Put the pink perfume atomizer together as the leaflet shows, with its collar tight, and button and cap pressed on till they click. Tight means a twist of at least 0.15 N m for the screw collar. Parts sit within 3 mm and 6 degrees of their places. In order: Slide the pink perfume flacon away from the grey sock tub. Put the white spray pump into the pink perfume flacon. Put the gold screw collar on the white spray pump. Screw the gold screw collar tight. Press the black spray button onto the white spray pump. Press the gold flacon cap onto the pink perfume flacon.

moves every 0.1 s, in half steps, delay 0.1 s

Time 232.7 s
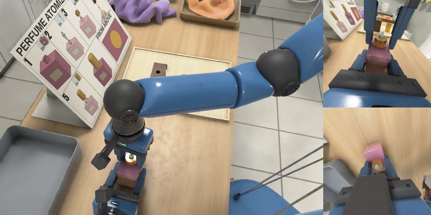C554 R490658323501600499596499473042e565602347 L489667322524524594597500476057e545613264

R500500500500394500500
R501500498498394499500
R500498500497394501500
R502498501499394502500
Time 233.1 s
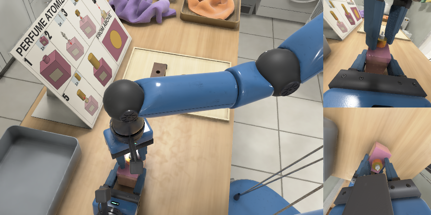C554 R490658323502600499580499561042e565602347 L489667322524524594597500476057e545613264

R502500501500394500500
R500500500498394499500
R498498499497394501500
R500498500499394502500
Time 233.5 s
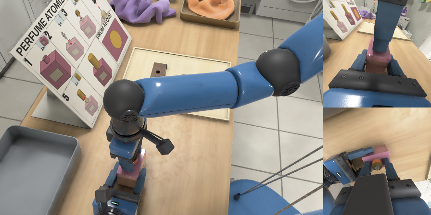C554 R490658323502600499520500598042e565602347 L489667322524524594597500476057e545613264

R502500501500394500500
R500500500498394499500
R501500498497402501500
R500500500499440502500
